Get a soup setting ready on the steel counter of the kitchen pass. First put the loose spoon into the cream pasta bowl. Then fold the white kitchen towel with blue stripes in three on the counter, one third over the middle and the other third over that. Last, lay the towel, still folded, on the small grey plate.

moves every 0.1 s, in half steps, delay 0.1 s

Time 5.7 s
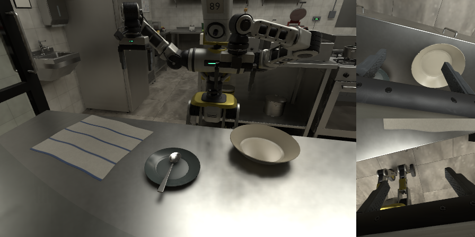C528 R455551461500600500403500523110e442505531 L549561424500600500597500478110e617524440

hold
R498500501
R495500503498502501500
R487498509498504501500
R480498513496508500500
R472500519495510498500
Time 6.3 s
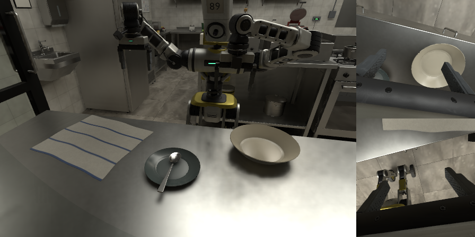C528 R454551462500600499403500524110e442506533 L549561424500600500597500478110e617524440

R466502525493512499500e488518538
R463504528491514500500e487520545
R462506531491514500500e484530547
R460510532492514497500e479540547
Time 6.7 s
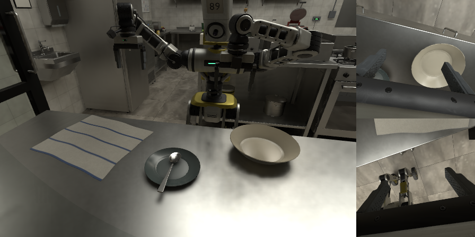C528 R447551467500600493405502533110e439510541 L549561424500600500597500477110e617524440

R460518532491516496500e478548545
R466522529488514495500e477554543
R474528525488512495500
R481532516490510494500
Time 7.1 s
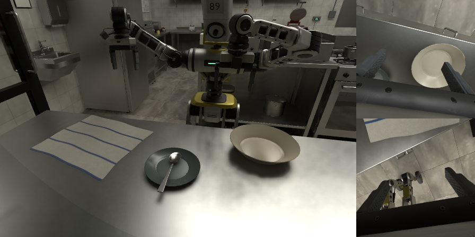C528 R439554473502599485410508542110e434520551 L549561424500600500597500477110e617525440

R489536508490506494500
R497536499490502494500e477570508
R508534489488500495500e477572494
R517530480489498497500e478568484
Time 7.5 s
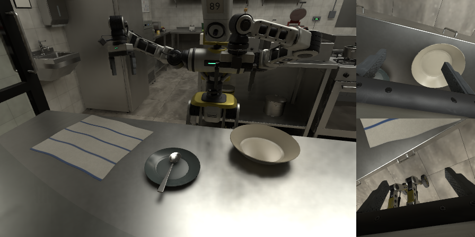C528 R436562475505597477412516546110e429535555 L549561424500600500597500477110e617524440

R525526474490494498500e481562476
R529520469488492499500e482556466
R534514466489490501500e486550460
R538506465488490504500e488538455
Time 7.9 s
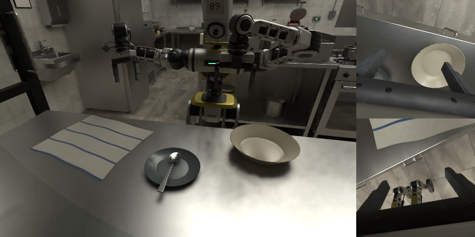C528 R441567470508595469411521541110e425548550 L549561424500600500597500478110e617525440

R540502464489488506500e491532453
R540498464489488506500e494522454 Le500496500
R539494466490488507500e493512456
R535492473490490507500e496508462
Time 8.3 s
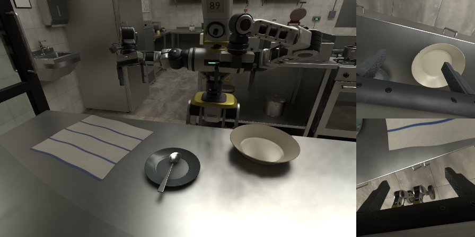C528 R449568462508592462407521531110e423555540 L549561424500600500597500477110e617524440

R531492477492492506500e499504467 Le498500501
R525492483492494506500e499502471
R519492485494494505500e498500479
R513496491
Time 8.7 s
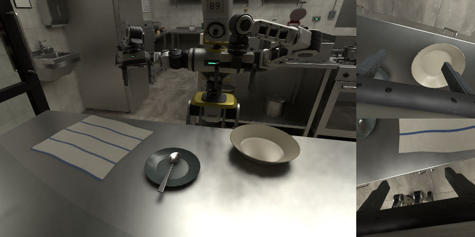C528 R456566457505590457405517524110e422557532 L549561424500600500597500478110e617524440

R509498495498498501500
hold
hold
hold
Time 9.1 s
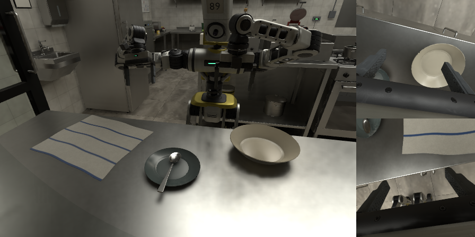C528 R458566456505589455404516522110e422557530 L549561424500600500597500477110e617524441

R511506474501500502495 L522502502498504501495
R522514446502500504487 L543504505496508502488
R535520423502502504500 L560504503496512502500
R539524414502502504492 L568504505496514502493
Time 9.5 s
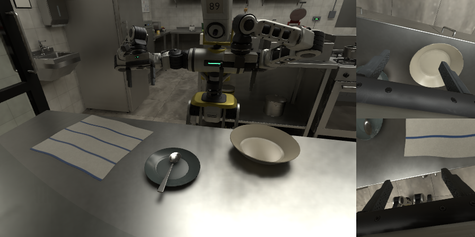C528 R460567450504590456404515522097e423558522 L554561424499600498597500475098e622525441

R539524410503502505500 L572504508496514502500
R541524409503502505492 L573506507495514503493
R541524409503502505500 L573506505495514503500
R541524409503502505492 L573504505496514502493
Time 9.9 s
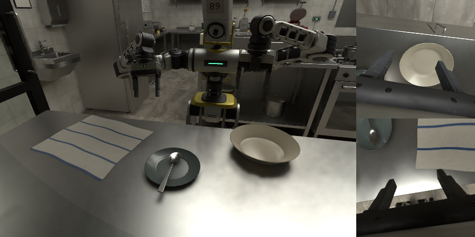C528 R468572431500591458404511524081e429562501 L569562426497600495593501465084e637529445

R541524409501502506500 L573504507496514502500
R540526407501502506492 L573506507496514500493
R540524407500502504500 L573506507494514501500e562524545
R538524408502502504492 L573506505495514503492e560524550
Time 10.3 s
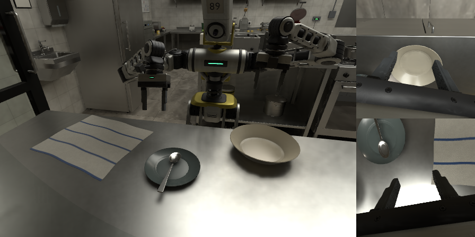C528 R477577412496592461404507526065e441562483 L585563427495600492589501455070e651535452

R538524408502502504500 L573504505496514502500e555526550
R540524407501502506492 L573504505496514502493
R540524407501502506500 L572504508496514502500
R538522413500502504496 L569506507495514503497
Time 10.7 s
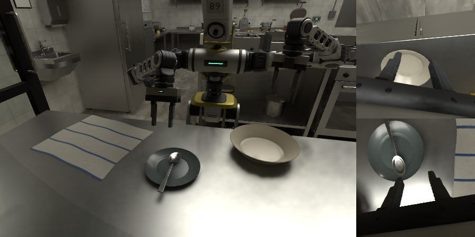C528 R486583392492593463404503527049e456560470 L600564428492599489584501445055e663541463

R530518428499502503500 L556504504496510502500
R521514449 L540502504497508499500
R509506473498500501500 L520500503
hold
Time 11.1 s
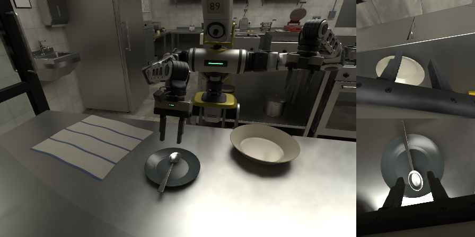C528 R492587377490593464404500529045e473555461 L612565429489599487579500439052e670546472

R496500497500500500500 L500500500
R499500498
hold
R499504498
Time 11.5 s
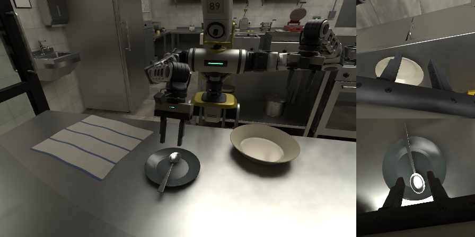C528 R493587375489593464404500529045e475555461 L613565429490599486579500438052e671546473

R499532489498498501500
R499562480
R498570479498498501500
R496560479497498499500
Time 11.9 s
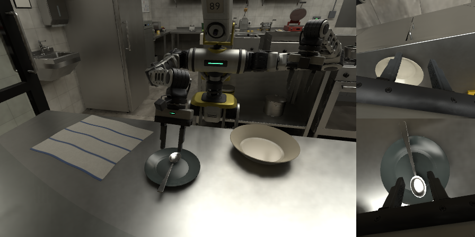C528 R492594373489593464404500528045e476558460 L613565429490599486579500438052e671546473

R495550482 L500500500
R496542484
R497526490
R500508496
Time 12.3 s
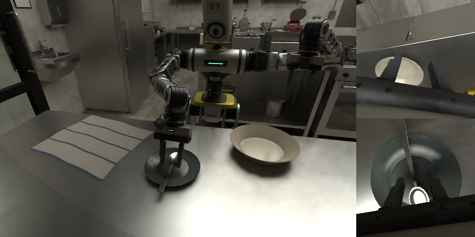C528 R491605369490592463404500527045e480562460 L613565429490599486579500438052e671546473

hold
hold
R500500500498500501460
R500500500500500500460
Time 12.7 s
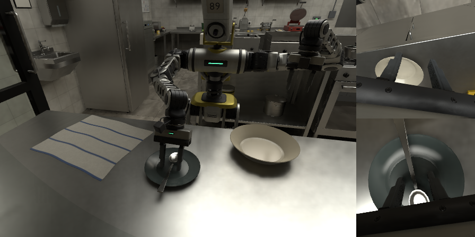C528 R492606369490592463404500527045e481562459 L613565429490599486579500438052e671546473

R498500501500500500476
hold
hold
hold
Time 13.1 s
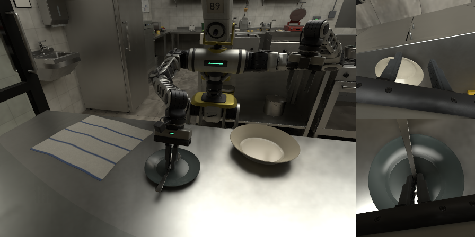C528 R491606369490592462404500527007e480562460 L613565429490599486579500438052e671546473

hold
R502480499
R502456499
R502438499
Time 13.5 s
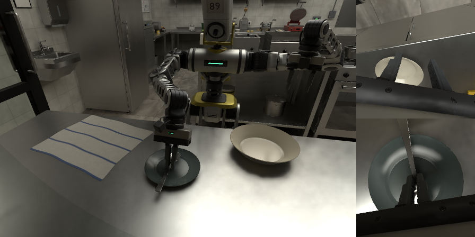C528 R491605369490592462404500527007e481561460 L613565429490599486579500438052e671546473

R500434500
R500440500
R500456500
R500476500
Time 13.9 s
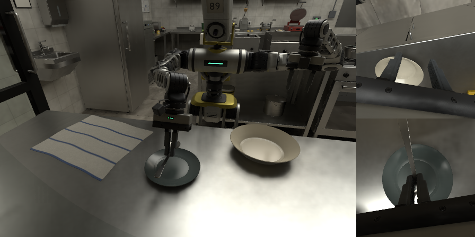C528 R491592369490592462404500527007e482554459 L613565429490599486579500438052e671546473

hold
hold
hold
R531498508498490501500
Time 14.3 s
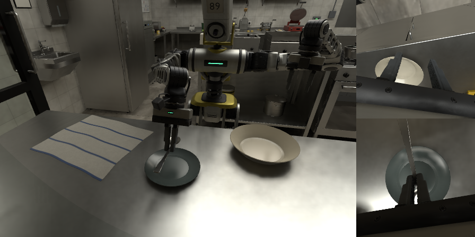C528 R492589369490592462404500527007e483552459 L613565429490599486579500438052e671546473

R566498518497480499500
R591496523496472500500
R601496526496468500500e500522500 Le500500500
R607496528495466498500
